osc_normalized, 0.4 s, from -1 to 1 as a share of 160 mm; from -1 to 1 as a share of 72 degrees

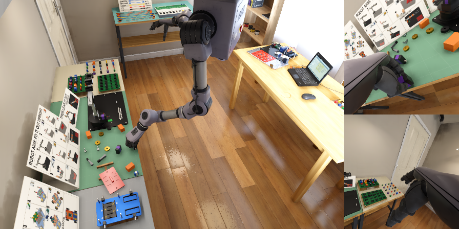R 473 -277 1246, 43 27 -86, 90 -22 38, 96, tips 15 -12 123, 26 105 124, 5 106 125, -16 106 122, -40 102 103. L 331 350 854, 0 0 -100, -61 -79 0, 14, tips 15 -32 124, 22 -61 125, 5 -61 124, -11 -40 62, -27 -38 56. Base. Camera -249 1075 1947, 30 -66 -69, -91 -42 0

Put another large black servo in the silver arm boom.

[0.000, 0.000, 0.000, 0.000, 0.000, 0.000, -1.00, 0.000, 0.000, 0.000, 0.000, 0.000, 0.000, 0.000, 0.000, 0.000, 0.000, 0.000, 0.000, 0.000, 0.000, 0.000, 0.000, 0.000, 0.015, 0.000, 0.000, 0.000, 1.00, 0.000, 0.000, 0.000, 0.000, 0.000, 0.000, 0.000, 0.000, 0.000, -0.001, -0.007, -0.026, 0.000, -0.003, -0.013, 0.000, 0.000, 0.000]
